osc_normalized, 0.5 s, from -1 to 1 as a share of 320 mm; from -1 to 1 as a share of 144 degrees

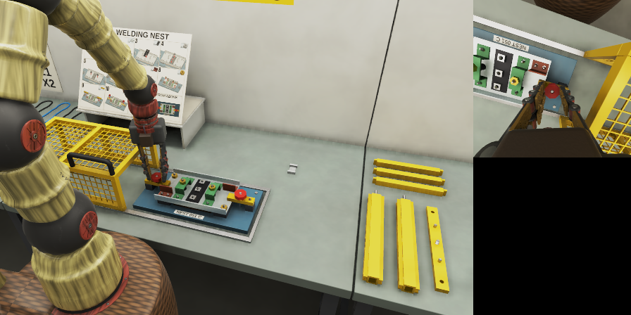R 414 7 901, 0 0 -100, -28 96 0, 32. Camera -364 -461 1603, 77 22 -60, 25 -97 -2

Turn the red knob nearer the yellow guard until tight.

[0.000, 0.000, 0.000, 0.002, 0.002, -0.002, 0.36]
